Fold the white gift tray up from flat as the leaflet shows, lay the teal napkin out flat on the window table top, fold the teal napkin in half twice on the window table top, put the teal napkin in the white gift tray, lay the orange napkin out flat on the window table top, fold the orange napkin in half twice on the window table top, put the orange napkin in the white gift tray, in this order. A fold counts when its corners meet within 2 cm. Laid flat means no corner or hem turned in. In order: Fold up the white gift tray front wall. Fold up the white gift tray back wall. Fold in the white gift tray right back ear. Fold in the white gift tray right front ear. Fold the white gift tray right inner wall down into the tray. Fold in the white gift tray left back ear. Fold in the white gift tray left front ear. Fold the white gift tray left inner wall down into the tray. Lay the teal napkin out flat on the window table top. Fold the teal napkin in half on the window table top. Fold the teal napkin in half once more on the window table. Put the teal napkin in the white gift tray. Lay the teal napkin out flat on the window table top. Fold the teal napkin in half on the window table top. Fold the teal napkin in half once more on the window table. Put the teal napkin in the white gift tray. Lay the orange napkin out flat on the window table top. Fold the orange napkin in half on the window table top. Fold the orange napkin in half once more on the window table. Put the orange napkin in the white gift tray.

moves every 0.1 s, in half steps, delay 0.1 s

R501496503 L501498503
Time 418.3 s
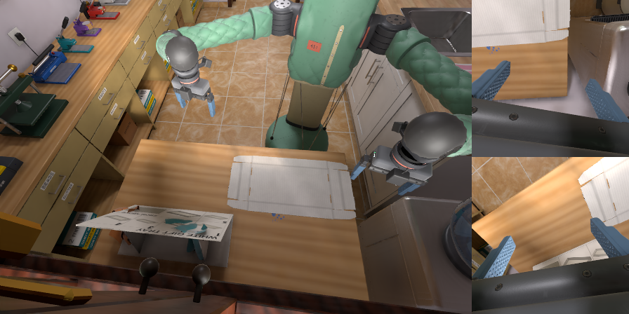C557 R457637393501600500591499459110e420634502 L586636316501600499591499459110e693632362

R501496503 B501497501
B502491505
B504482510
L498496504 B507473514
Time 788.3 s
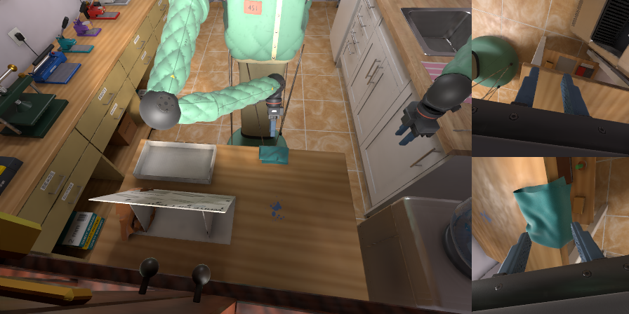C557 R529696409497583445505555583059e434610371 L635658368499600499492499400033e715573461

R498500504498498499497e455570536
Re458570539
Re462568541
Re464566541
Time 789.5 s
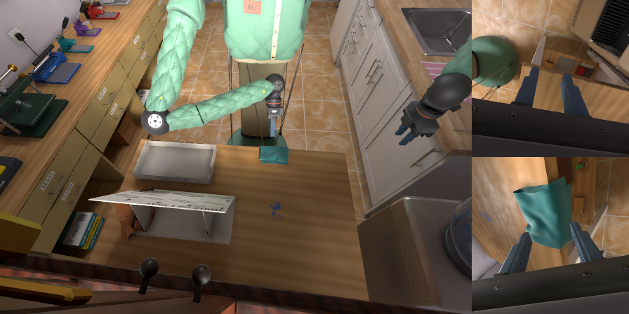C557 R529696409497583445505555583057e412654400 L635658368499600499492499400033e715572461

Re490556556
Re492554557
R497500503e495554561
Re498550558
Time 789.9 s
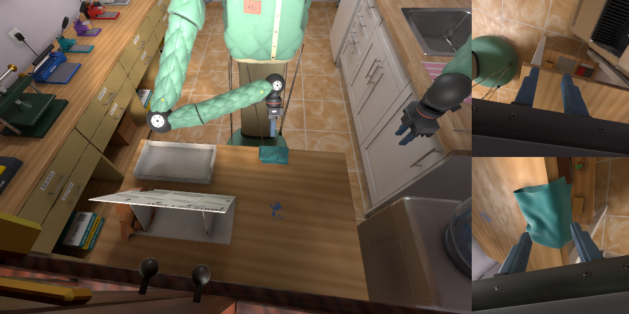C557 R529696409497584445505555583057e409666413 L635658368499600499492499400033e715573461

Re502548559
Re504548560
Re507546563
Re509544562
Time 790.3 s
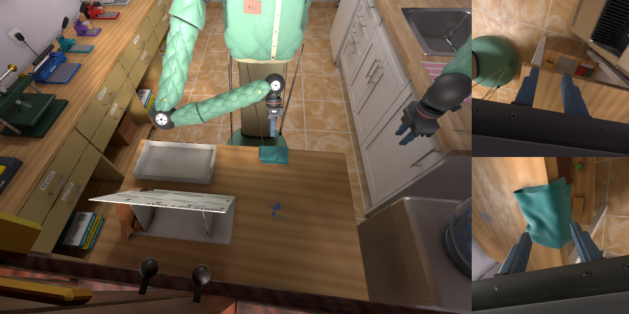C557 R529696409497584445505555583057e409677426 L635658368499600499492499400033e715573461

Re512542561
Re515544564
Re518540563
Re519538564
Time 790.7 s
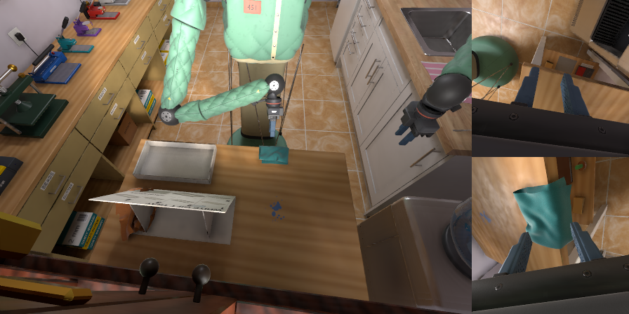C557 R529697409497584445505555583057e410686441 L635658368499600499492499400033e715573461

Re523538565
Re525536566
Re528534565
Re529532566
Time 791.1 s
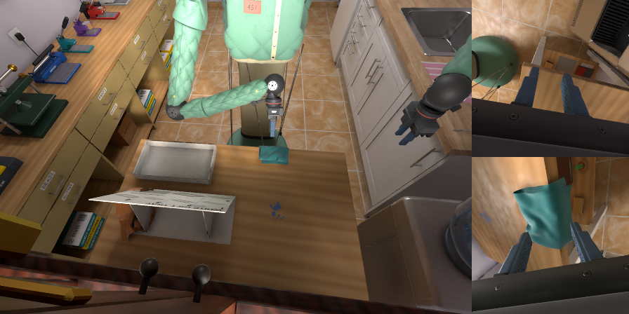C557 R529697409497584445505555583057e414694455 L635658368499600499492499400033e715573461

Re533532567
Re535528568
Re539526570
Re541524569
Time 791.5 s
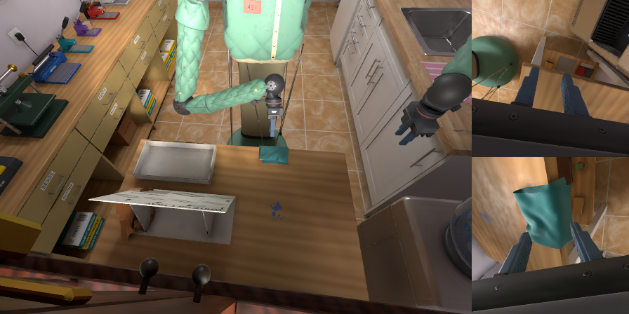C557 R529697409497584445505555583057e419701471 L635658368499600499492499400033e715573461

Re544522567
Re546522568
Re548518567
Re552516569
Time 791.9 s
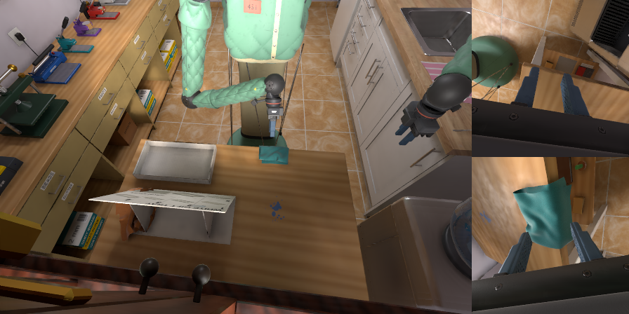C557 R529697409497584445505555583057e428706486 L635658368499600499492499400033e715573461

Re555512567
R499500508493500501503e537508563
R498502527478500502500
R497512535467500502500
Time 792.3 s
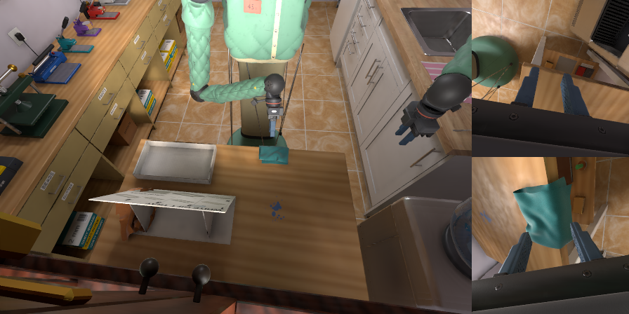C557 R529697409497583444505556583057e436708502 L635658368499600499492499400033e715573461

R497530524462498502495
R497544512462496502500
R498544504464498503500
R500538504469498502500
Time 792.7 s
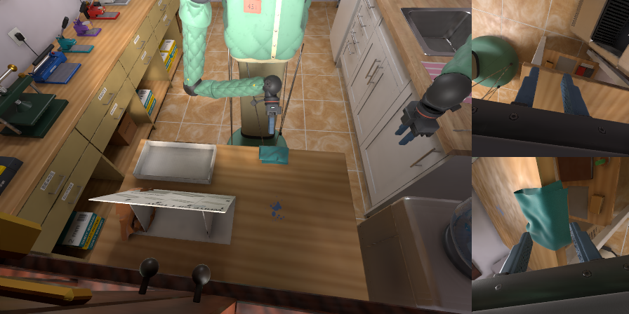C557 R529703414496566425503575566055e424705510 L635658368500600499492499400033e715574461

R502530505478498502500
R500520504485498500500
R498508504
hold
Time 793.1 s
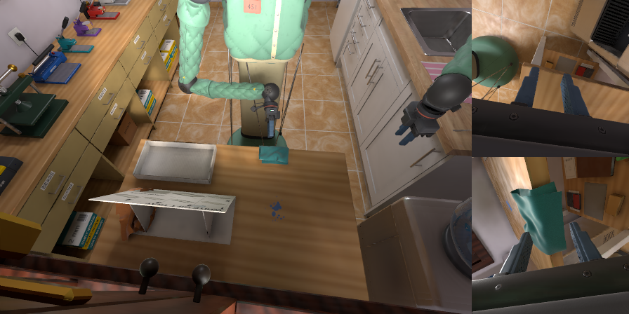C557 R529710414496551414501586551055e418703513 L635658368499600499492499400033e715574461

hold
R499500502491500501505
R498504504482502501514
R496508505474502500500
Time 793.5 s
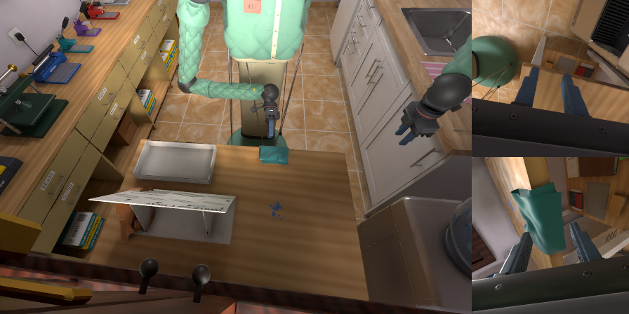C557 R529710414496549413501587549055e417702513 L635658368499600499492499400033e715574461

R497508503470502501504
R496510490465502501500e493500484
R493512475467502502500
R492510471473502502500
